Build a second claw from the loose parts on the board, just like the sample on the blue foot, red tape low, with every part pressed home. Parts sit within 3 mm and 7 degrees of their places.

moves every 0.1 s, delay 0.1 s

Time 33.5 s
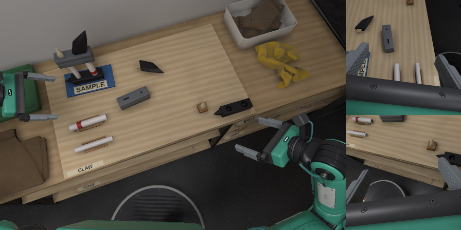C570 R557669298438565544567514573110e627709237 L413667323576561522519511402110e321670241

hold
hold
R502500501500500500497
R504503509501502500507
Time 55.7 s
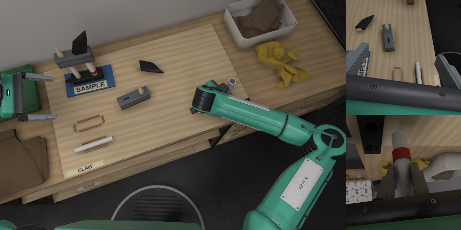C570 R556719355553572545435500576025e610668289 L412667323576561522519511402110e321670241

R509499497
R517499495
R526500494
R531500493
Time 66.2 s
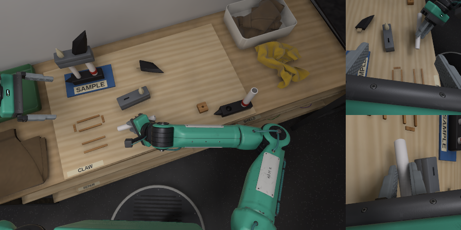C570 R463724320441571539462433564019e587696298 L412667323576561522519511402110e321670241

R560494516518502479500e530473490
R561495516516503477500e527474490
R562495517514503475500e525472490
R563497516511502474500
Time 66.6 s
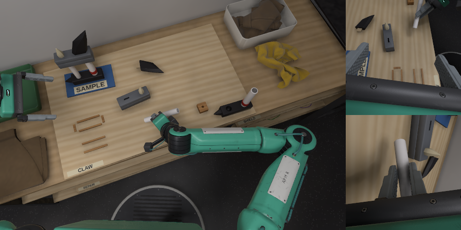C570 R484721327459571557447430548019e601685294 L412667323576561522519511402110e321670241

R563498515508502473500
R562499514505503472500
R563500514501503471500
R563502514498503472500
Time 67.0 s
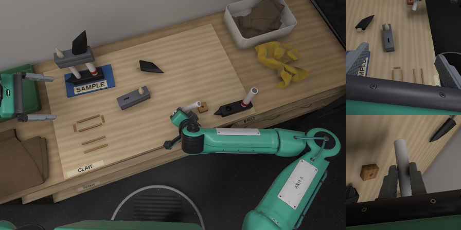C570 R510720334487571570425447540019e610675288 L412667323576561522519511402110e321670240

R562503513496503472500
R559503511494502474500e509481492
R548502508493502479500
R534502506494502485500
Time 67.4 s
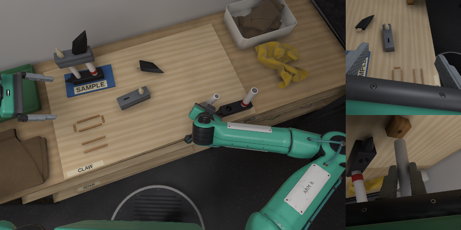C570 R538721340521571567411485543019e616667284 L412667323576561522519511402110e321670241

R518501502496501492500
hold
R501499499
hold
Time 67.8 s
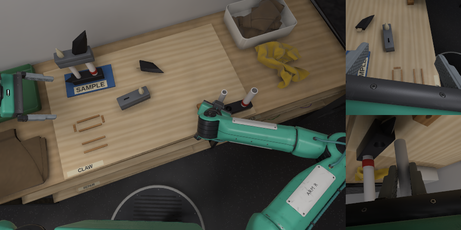C570 R548722342532571563411500545019e618664282 L412667323576561522519511402110e321670241

R501500500
R507500500
R515500500
R523500500
R527500500501500501500
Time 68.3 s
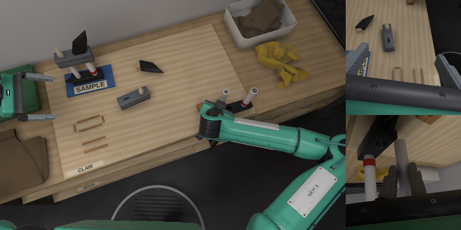C570 R550722343532571563411500545019e620664280 L412667323576561522519511402110e321670241

R524502500
R517505500
R511507500
R506507500
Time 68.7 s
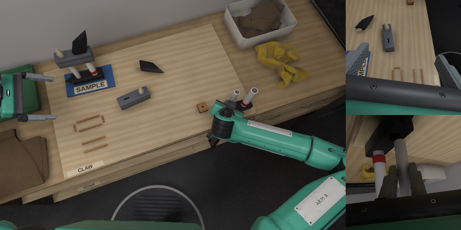C570 R560723343531571563411499545019e626664272 L412667323576561522519511402110e321670241

R503504499
hold
hold
hold
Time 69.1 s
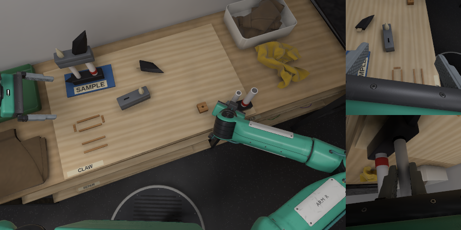C570 R561725343531571563411499545019e626665271 L412667323576561522519511402110e321670241

hold
R501501499
R501503499
R500505499
R500504499
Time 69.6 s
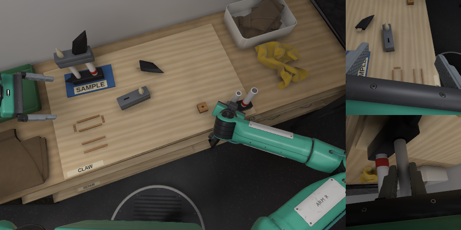C570 R562726343531571563411499545019e626665271 L412667323576561522519511402110e321670241

R500504499
R500505499
R500505499500500500500
R500505499
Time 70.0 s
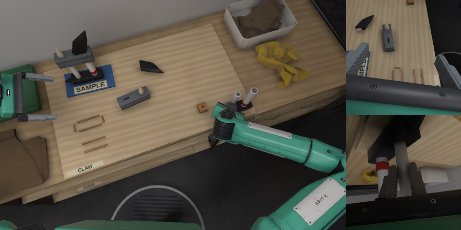C570 R561728343531571563411499545019e626666271 L412667323576561522519511402110e321670241

R500505499
R500504499
R500504499
R501504499
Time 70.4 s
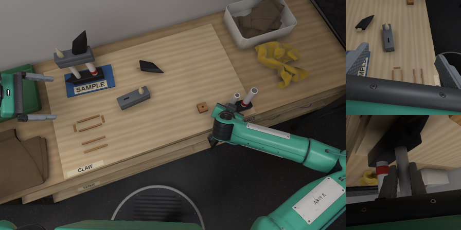C570 R561731343531571563411500545019e626667272 L412667323576561522519511402110e321670241

R501504499
R500504499
hold
hold
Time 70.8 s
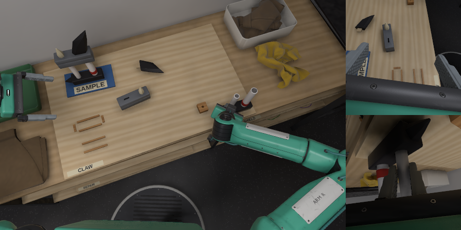C570 R561732343531571563411499545019e626668272 L412667323576561522519511402110e321670241

hold
R500501500500500500523
hold
R501499499
hold
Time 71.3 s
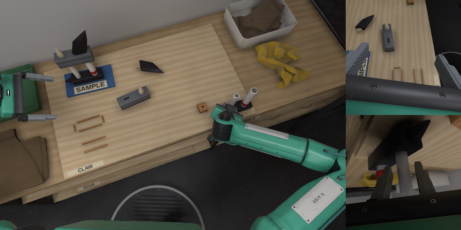C570 R561733344532571563411500545043e625668272 L412667323576561522519511402110e321670241

hold
R500499499
hold
hold
R496494491
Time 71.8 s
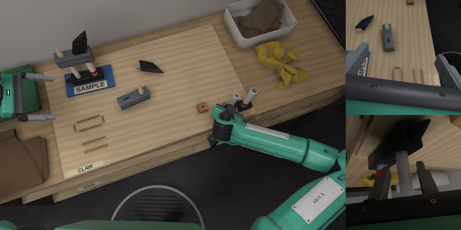C570 R561732343531571563411500545042e626668272 L412667323576561522519511402110e321670241

R492488483
R490484478
R487483478501500502505e499492502
R479483483503499507500e499495502
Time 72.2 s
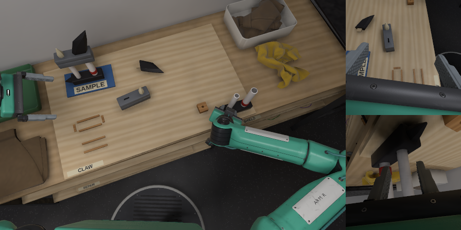C570 R559728338531571563411500545042e626667271 L412667323576561522519511402110e321670241

R471484491505498513500e498500502
R465489502507497520500e499505500
R462492512507497525504
R461494517504496528500
